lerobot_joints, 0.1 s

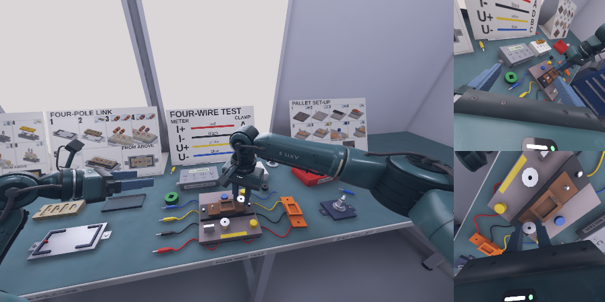R joints 89 7 -89 78 -91 91 -94, 476 30 70, 0 0 -100, 26 97 0, 25. L joints -10 43 34 130 -94 69 -5, 415 311 165, 72 -56 -40, -48 -83 28, 110. Torso joints 247. Base. Camera 119 15 458, 85 14 -51, 17 -99 0
{"right_j1.pos": 89.1, "right_j2.pos": 6.9, "right_j3.pos": -89.4, "right_j4.pos": 78.2, "right_j5.pos": -91.1, "right_j6.pos": 90.5, "right_j7.pos": -93.7, "right_grip.pos": 23, "left_j1.pos": -10.0, "left_j2.pos": 43.2, "left_j3.pos": 34.4, "left_j4.pos": 130.0, "left_j5.pos": -93.6, "left_j6.pos": 69.1, "left_j7.pos": -4.9, "left_grip.pos": 100, "t1.pos": 246.6, "forward.pos": 0.0, "left.pos": 0.0, "turn_left.pos": 0.0}

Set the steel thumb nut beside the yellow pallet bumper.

{"right_j1.pos": 89.2, "right_j2.pos": 6.5, "right_j3.pos": -89.4, "right_j4.pos": 77.5, "right_j5.pos": -90.7, "right_j6.pos": 90.8, "right_j7.pos": -122.5, "right_grip.pos": 0, "left_j1.pos": -10.0, "left_j2.pos": 43.2, "left_j3.pos": 34.4, "left_j4.pos": 130.0, "left_j5.pos": -93.6, "left_j6.pos": 69.1, "left_j7.pos": -4.9, "left_grip.pos": 100, "t1.pos": 246.7, "forward.pos": -0.3, "left.pos": 0.0, "turn_left.pos": 0.0}
